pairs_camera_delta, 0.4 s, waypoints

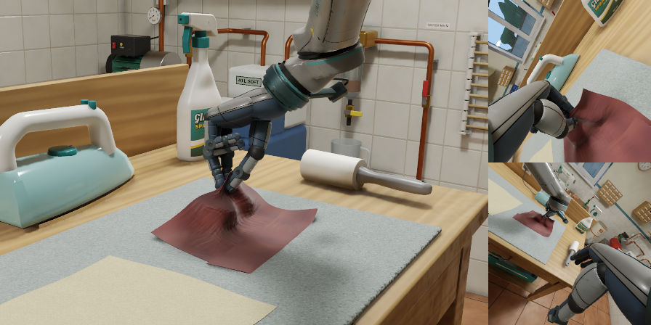R 397 -116 760, -2 96 26, -78 -18 60, 93, tips 15 -10 122, 21 103 119, 4 105 123, -13 105 119, -28 101 98. L -23 23 862, -22 97 6, 85 23 -47, 0, tips 14 -39 122, 23 -52 120, 7 -52 123, -8 -28 66, -17 -31 57. Camera 1197, 2 -96 -26

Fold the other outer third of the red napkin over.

R: position x=+0 y=+0 z=+0 | L: position x=+16 y=-5 z=-11 rotation rx=-0.2 ry=-8.1 rz=+9.7 grip=+1 thumb thumb_x=+2 thumb_y=-13 thumb_z=-5 index index_x=-1 index_y=+4 index_z=-1 middle middle_x=-1 middle_y=+7 middle_z=-4 ring ring_x=-1 ring_y=+0 ring_z=-3 little little_x=+0 little_y=-1 little_z=+0
